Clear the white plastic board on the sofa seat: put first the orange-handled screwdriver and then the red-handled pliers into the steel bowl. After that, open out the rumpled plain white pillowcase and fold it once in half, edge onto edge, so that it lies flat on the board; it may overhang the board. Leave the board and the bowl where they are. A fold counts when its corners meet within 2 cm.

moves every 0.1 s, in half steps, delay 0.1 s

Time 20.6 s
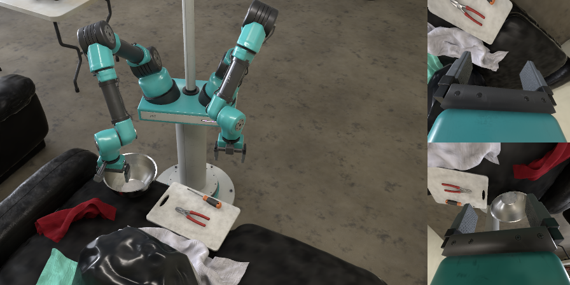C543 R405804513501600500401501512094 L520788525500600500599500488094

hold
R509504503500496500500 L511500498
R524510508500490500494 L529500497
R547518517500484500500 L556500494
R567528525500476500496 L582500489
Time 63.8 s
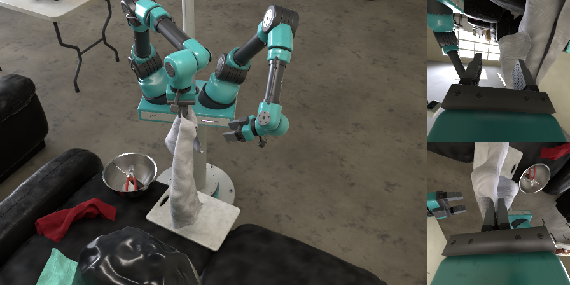C543 R475723516500600500400500496003 L517763537414544525472500404059

hold
hold
hold
hold
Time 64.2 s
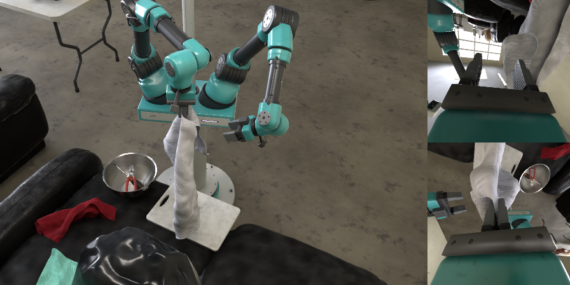C543 R475723516500600500400500496003 L517763537414544525472500404059

hold
hold
hold
hold
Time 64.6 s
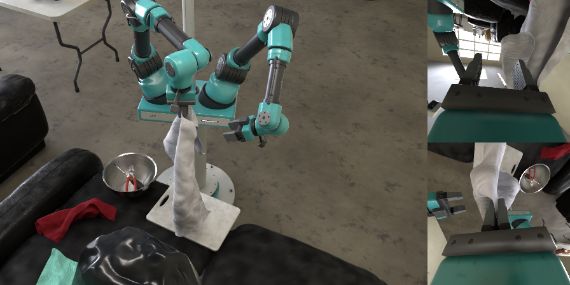C543 R475723516500600500400500496003 L517763537414544525472500404059

hold
hold
hold
hold
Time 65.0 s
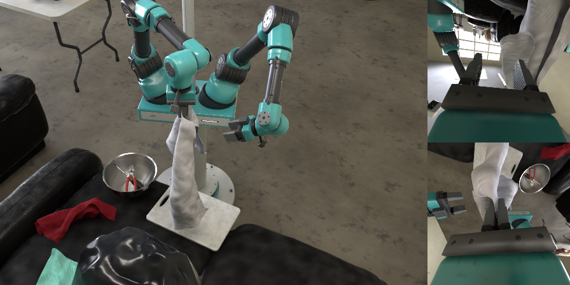C543 R475723516500600500400500496003 L517763537414544525472500404059

hold
hold
hold
hold
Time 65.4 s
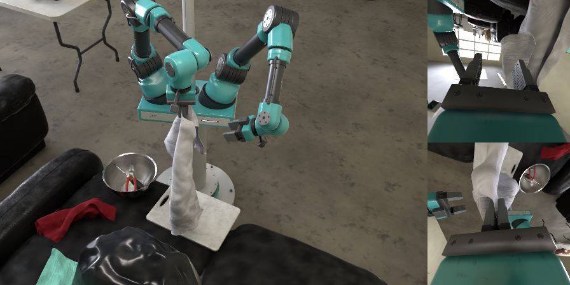C543 R475723516500600500400500496003 L517763537414544525472500404059

hold
hold
hold
hold
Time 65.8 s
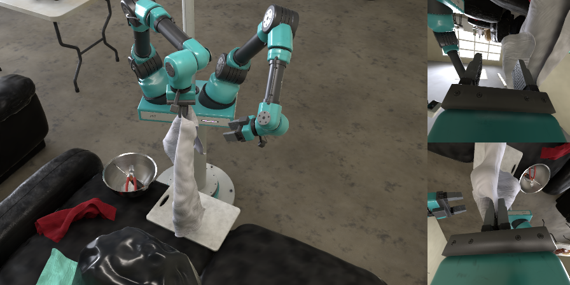C543 R475723516500600500400500496003 L517763537414544525472500404059

hold
hold
hold
hold
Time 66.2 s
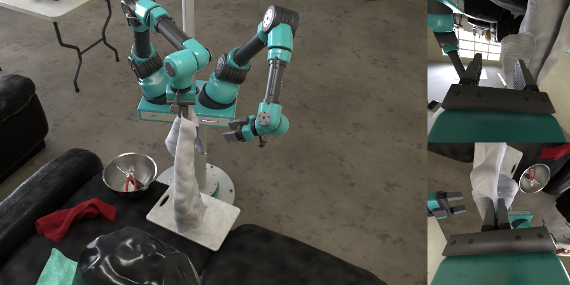C543 R475723516500600500400500496003 L517763537414544525472500404059

hold
hold
hold
hold
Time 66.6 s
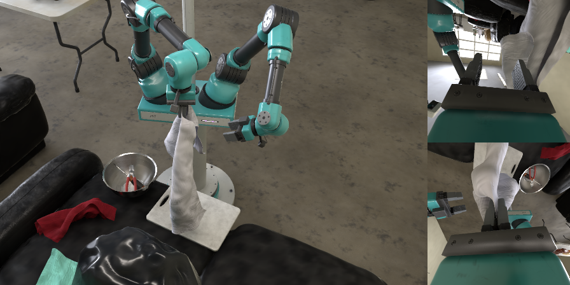C543 R475723516500600500400500496003 L517763537414544525472500404059

hold
hold
hold
hold
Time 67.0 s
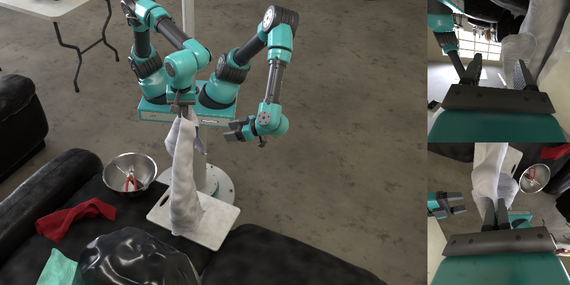C543 R475723516500600500400500496003 L517763537414544525472500404059

hold
hold
hold
hold
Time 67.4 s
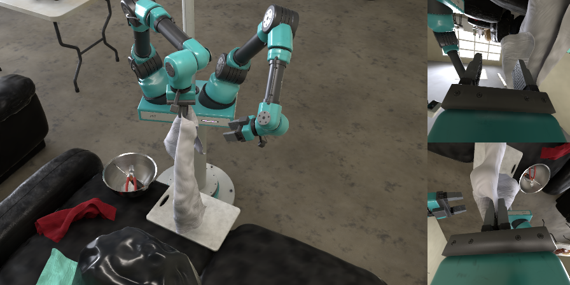C543 R475723516500600500400500496003 L517763537414544525472500404059

hold
hold
hold
hold
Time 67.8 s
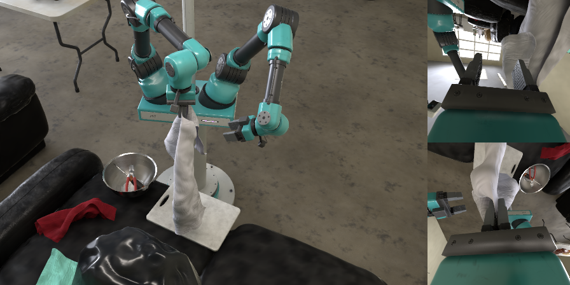C543 R475723516500600500400500496003 L517763537414544525472500404059

hold
hold
hold
hold
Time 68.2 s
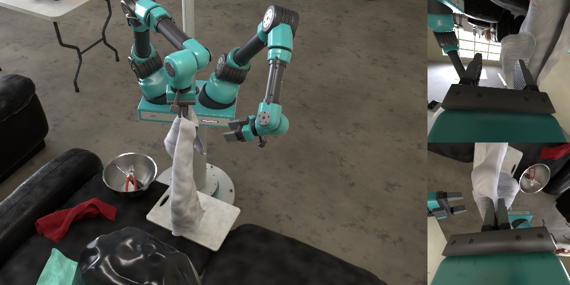C543 R475723516500600500400500496003 L517763537414544525472500404059

hold
hold
hold
hold
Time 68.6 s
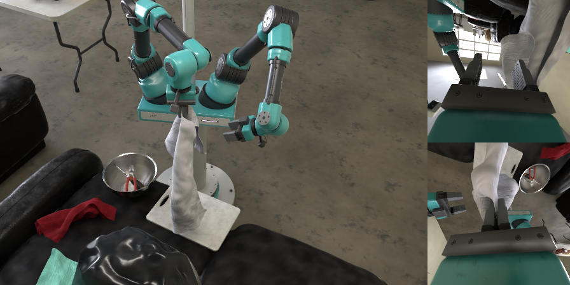C543 R475723516500600500400500496003 L517763537414544525472500404059

hold
hold
hold
hold
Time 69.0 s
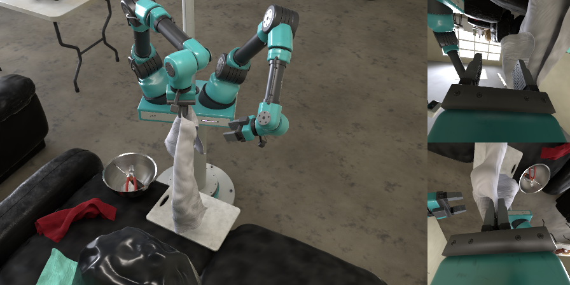C543 R475723516500600500400500496003 L517763537414544525472500404059

hold
hold
hold
hold
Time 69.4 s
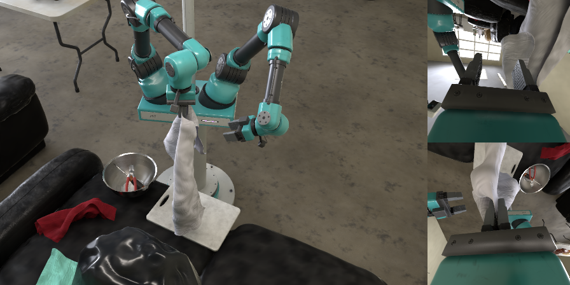C543 R475723516500600500400500496003 L517763537414544525472500404059

hold
hold
hold
hold
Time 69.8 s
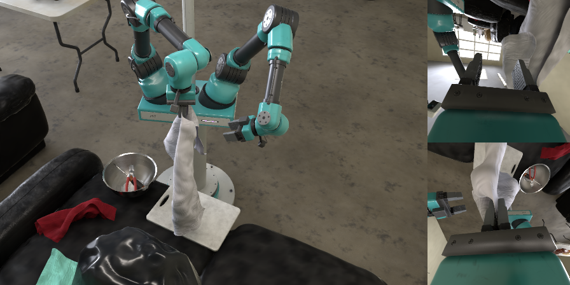C543 R475723516500600500400500496003 L517763537414544525472500404059

hold
hold
hold
hold
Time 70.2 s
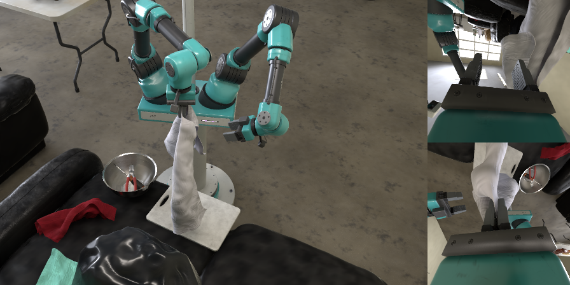C543 R475723516500600500400500496003 L517763537414544525472500404059

hold
hold
hold
hold
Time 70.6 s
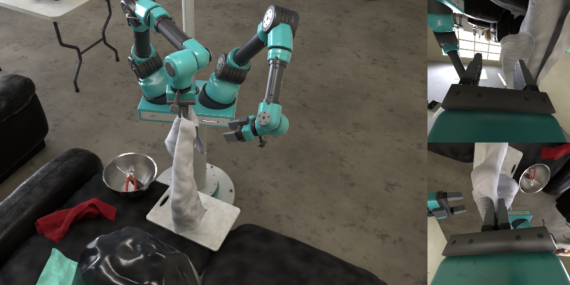C543 R475723516500600500400500496003 L517763537414544525472500404059

hold
hold
hold
hold
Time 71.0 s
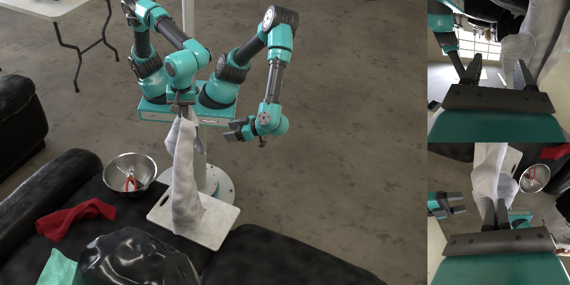C543 R475723516500600500400500496003 L517763537414544525472500404059

hold
hold
hold
hold
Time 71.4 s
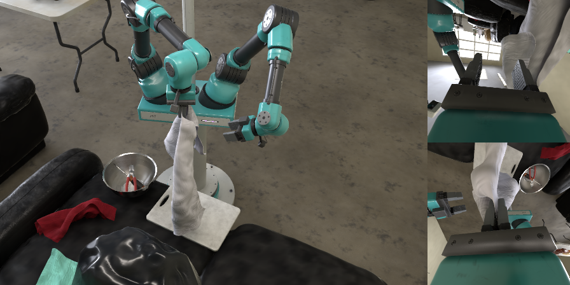C543 R475723516500600500400500496003 L517763537414544525472500404059

hold
hold
L492508488511500505500
L481518474521500510496
L467532457533498517500
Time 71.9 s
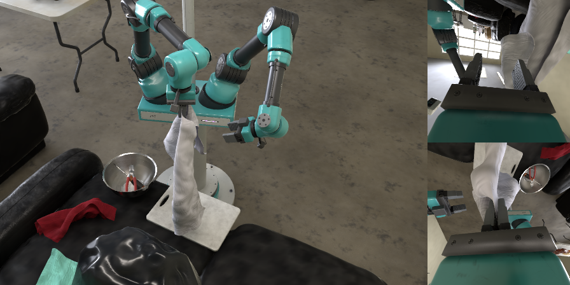C543 R475723516500600500400500496003 L515765535412539529472506404055

R500498500 L457538447542498520495
L451544441546498522500
L445542446546498522495
L435534467535498517500
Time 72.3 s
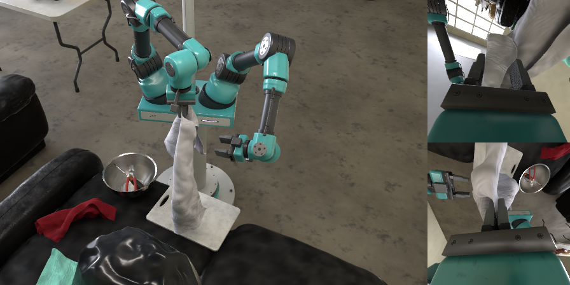C543 R475723516500600500400500496003 L505774523408514536470532410045

L431522493521498510497
L439510509
R500500500 L454506514503498501486
L477500508
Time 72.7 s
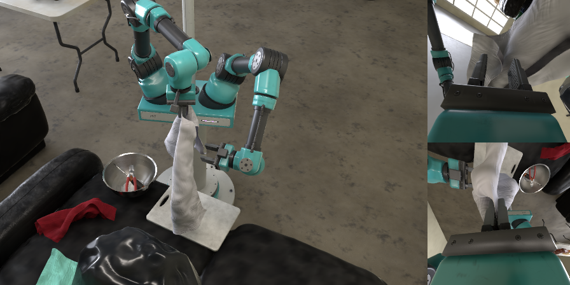C543 R475723516500600500400500496003 L492777523407506536469540414033

L492500503500500500480
L498500501
L498500501
hold
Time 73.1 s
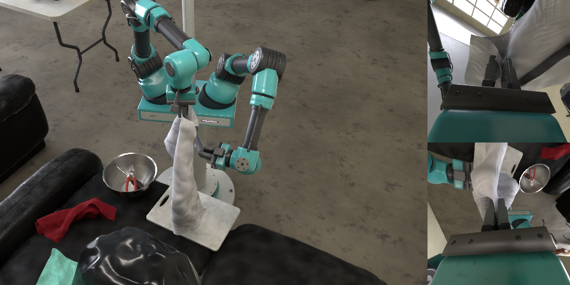C543 R475723516500600500400500496003 L490777523407506536469540414013

L500500500500500500493
L498500501500500500493
hold
L498500501500500500495
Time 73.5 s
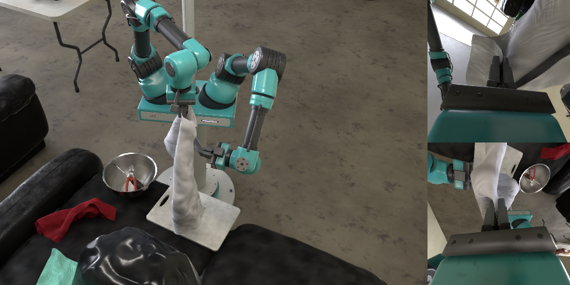C543 R475723516500600500400500496003 L490777524407506536469540414003

hold
hold
hold
hold
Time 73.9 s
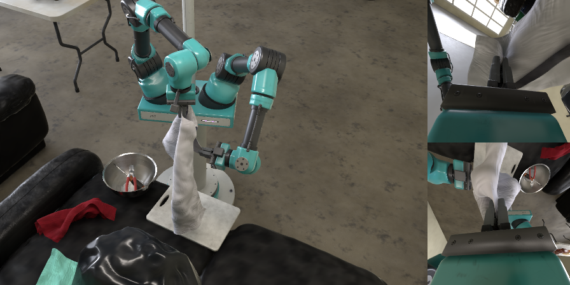C543 R475723516500600500400500496003 L490777524407506536469540414002

hold
hold
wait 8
R496506501500500500506
R491512501500500500524
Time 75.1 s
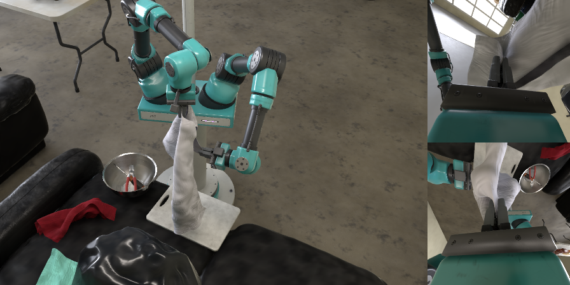C543 R475723516500600500400500496003 L490777524407506536469540414002

R482520502
R475526502500498500524
R467524500500484500500
R460514498500466500512 L498498501498500501500
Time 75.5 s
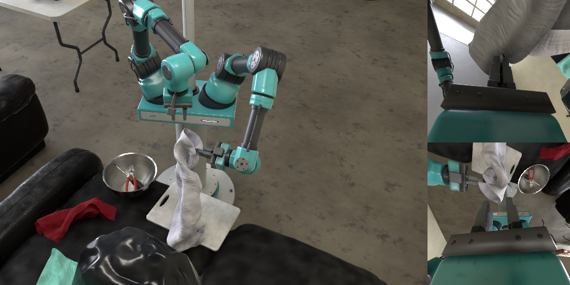C543 R471728516500600500400500494037 L490777524407506536469540414002

R451504494500446500500 L499486506492506498500
R440500492500428500506 L501472512483516497500
R437496492500420500500 L503452522472526494500
R436496490500420500506 L503436529464534493500
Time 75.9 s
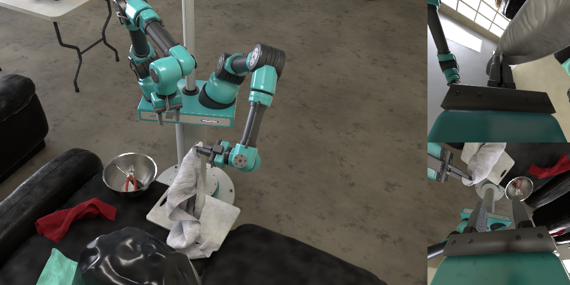C543 R459729515500600500413500452050 L490773525410511542463533413002

R438498490500418500500 L503424534456540491500
R443498494501420497503 L502422532453542490500
R462498501502422489500 L505420533453544490500
R488500508506428479500 L504422531455544489500
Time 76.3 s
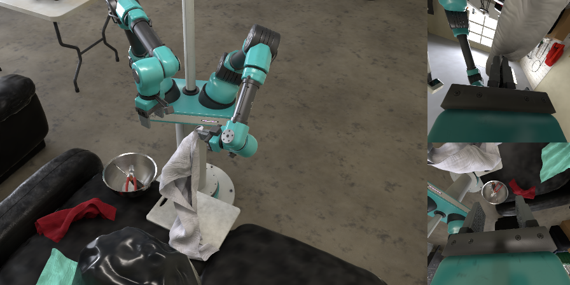C543 R447728513502600500455501411060 L491757532427534559440508421002

R513502516507436471500 L505420530453544490500
R533500524510444465500 L505422530453544490500
R544500526511446462500 L505420530453544490500
R545502528511448462500 L504420528453542490500
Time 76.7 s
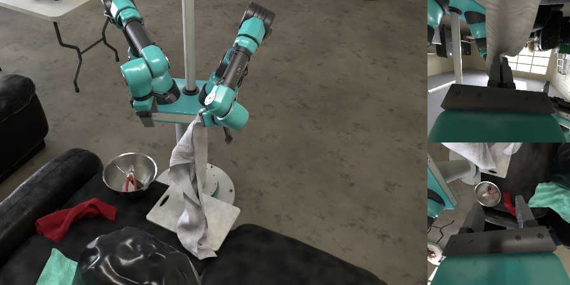C543 R451728517523597512502511401060 L492740539451561562417489445002

R545502528512448463500 L505422526453542490500
R545500528512448463500 L504422524455542489500
R545500528512448463500 L505420523455542489500
R543500532510448465500 L504418524453544490500
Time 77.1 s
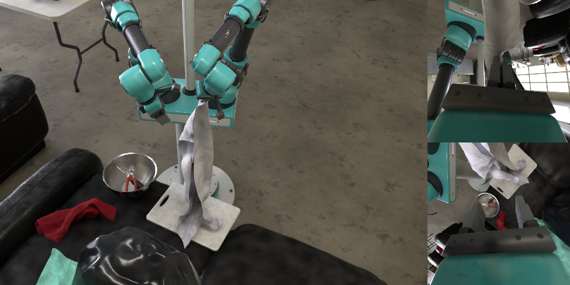C543 R460729523540586532544513411060 L493722544475584548404483480002

R539500529509450467500 L504420521454542492500
R535500524508452468500 L503418522456542491500
R528500517506464477500 L503422519456540491500
R518500512504476485500 L502428518458536492500
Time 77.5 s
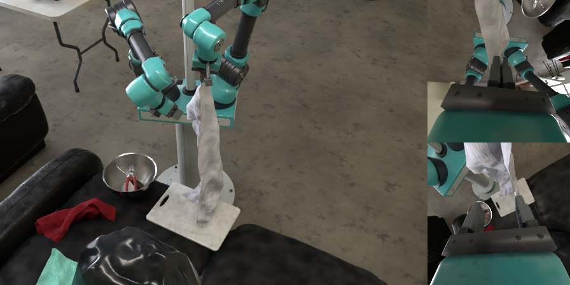C543 R469729529543573552575503434060 L494704549493597521402490517002

R510500508502486492500 L503442515468528492500
L501462509479520494500
L501482504489510498500
hold
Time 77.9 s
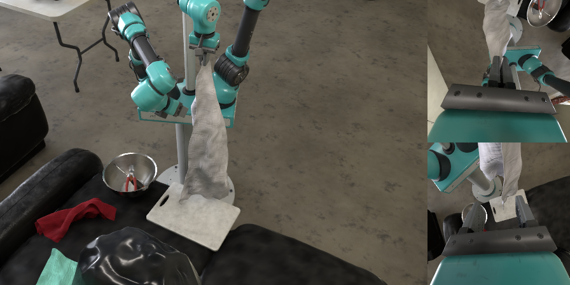C543 R470728531542571557580500440060 L494693551500600500407500536002

L500500500
hold
hold
hold
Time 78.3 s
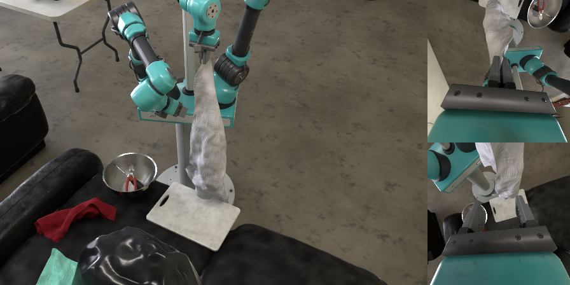C543 R470728530542571557580500440060 L495693551500600500407500537002

hold
hold
hold
hold
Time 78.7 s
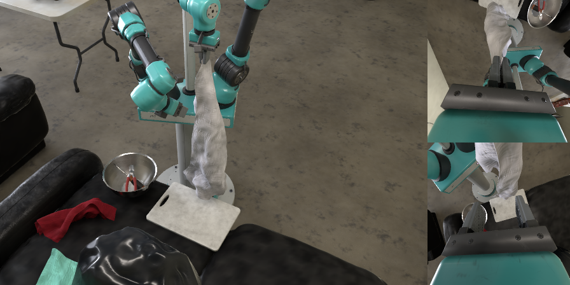C543 R470728530542571557580500440060 L495693551500600500407500537002

hold
hold
hold
hold
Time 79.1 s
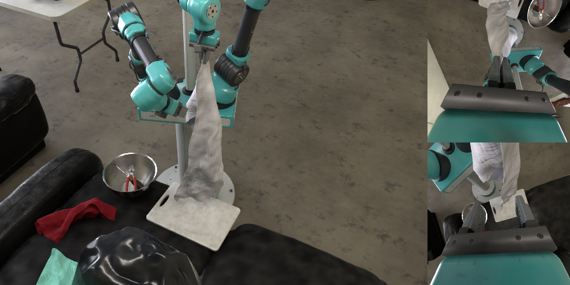C543 R470728530542571557580500440060 L495693551500600500407500536002

hold
hold
hold
hold
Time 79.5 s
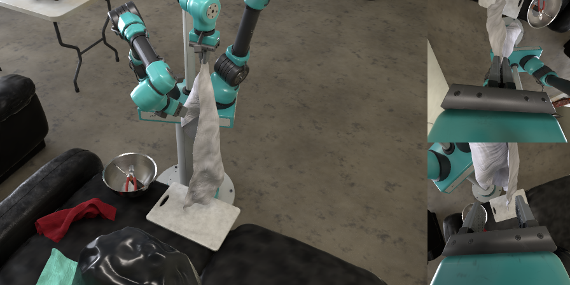C543 R470728530542571557580500440060 L495693551500600500407500536002

hold
hold
hold
hold
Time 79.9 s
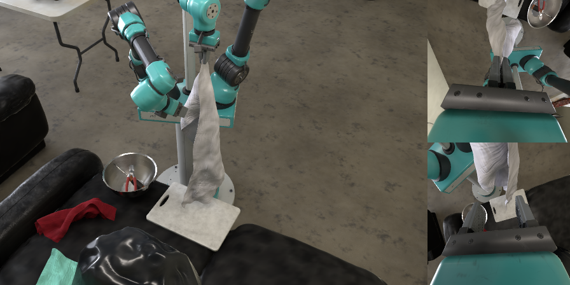C543 R470728530542571557580500440060 L495693551500600500407500536002

hold
hold
hold
hold
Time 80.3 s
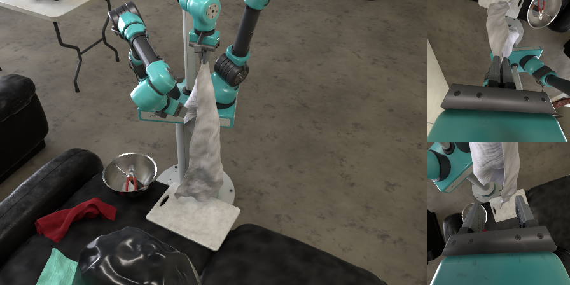C543 R470728530542571557580500440060 L495693551500600500407500536002

hold
hold
hold
hold
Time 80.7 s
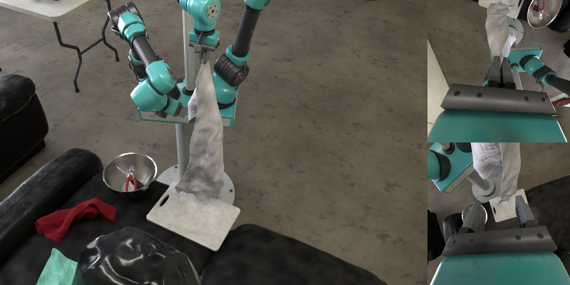C543 R470728530542571557580500440060 L495693551500600500407500536002

hold
hold
hold
hold
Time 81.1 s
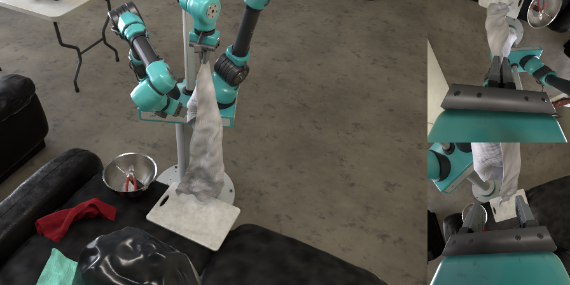C543 R470728530542571557580500440060 L495693551500600500407500536002

hold
hold
hold
hold
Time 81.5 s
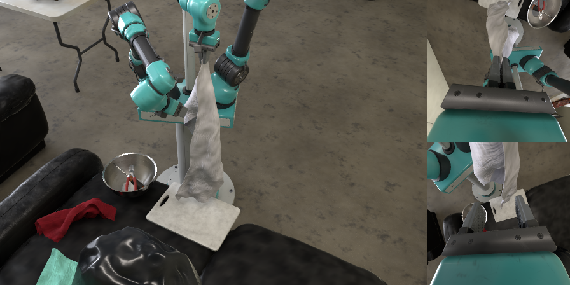C543 R470728530542571557580500440060 L495693551500600500407500536002

hold
hold
hold
hold
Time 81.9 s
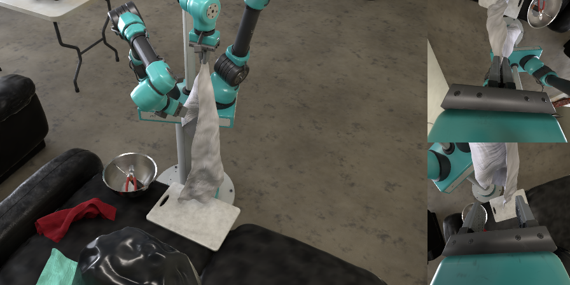C543 R470728530542571557580500440060 L495693551500600500407500536002

hold
hold
hold
hold
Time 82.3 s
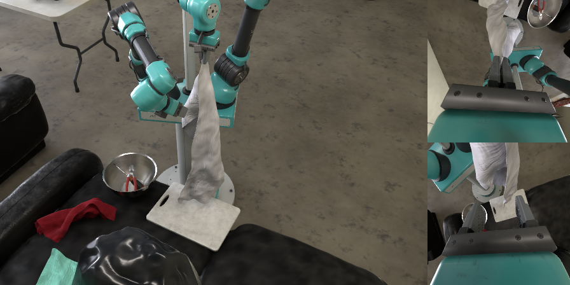C543 R470728530542571557580500440060 L495693551500600500407500536002

hold
hold
hold
hold
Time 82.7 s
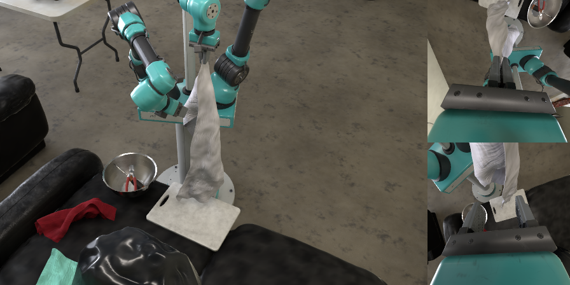C543 R470728530542571557580500440060 L495693551500600500407500536002

hold
hold
hold
hold
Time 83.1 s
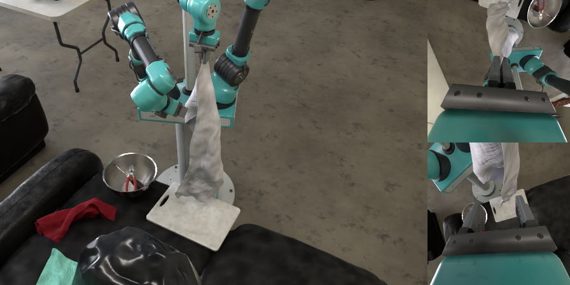C543 R470728530542571557580500440060 L495693551500600500407500536002

hold
hold
hold
hold
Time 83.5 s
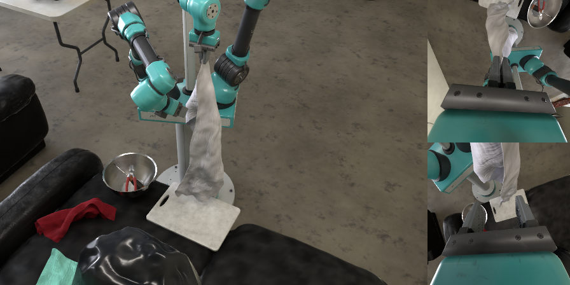C543 R470728530542571557580500440060 L495693551500600500407500536002

hold
hold
hold
hold
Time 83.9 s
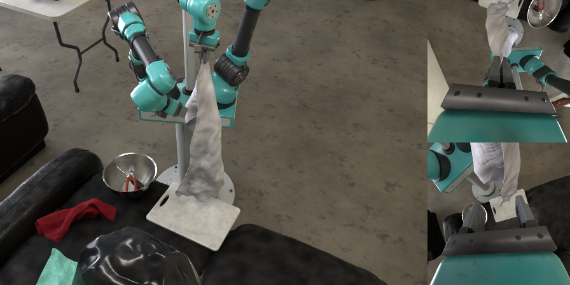C543 R470728530542571557580500440060 L495693551500600500407500536002

hold
hold
hold
hold
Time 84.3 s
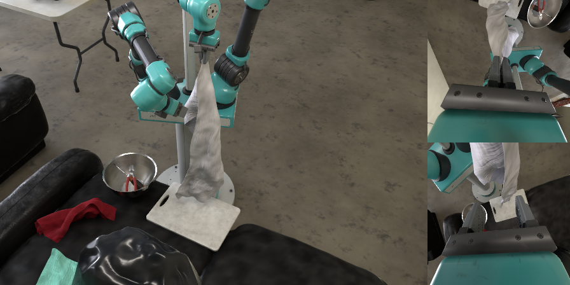C543 R470728530542571557580500440060 L495693551500600500407500536002

hold
hold
hold
hold
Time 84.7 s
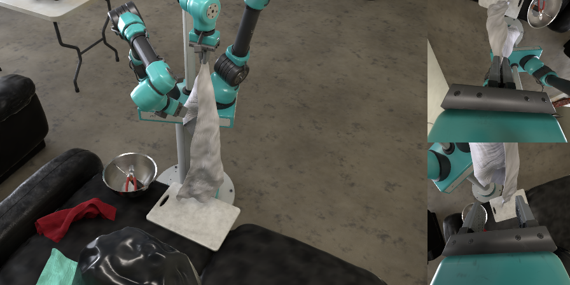C543 R470728530542571557580500440060 L495693551500600500407500536002

hold
hold
hold
hold
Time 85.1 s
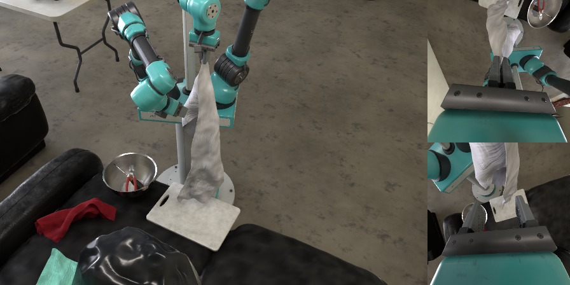C543 R470728530542571557580500440060 L495693551500600500407500536002

hold
hold
R491506511502512499504
R482512524504526495514
R471518539506542491500
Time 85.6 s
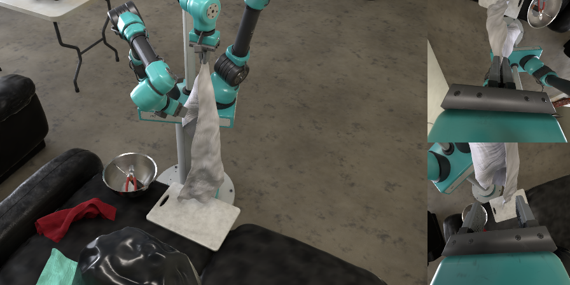C543 R469729532546570555576500435068 L494693551500600500407500536002

R462524552507556488510
R460528563507568486500
R470532568506572484504
R485534572506574484500
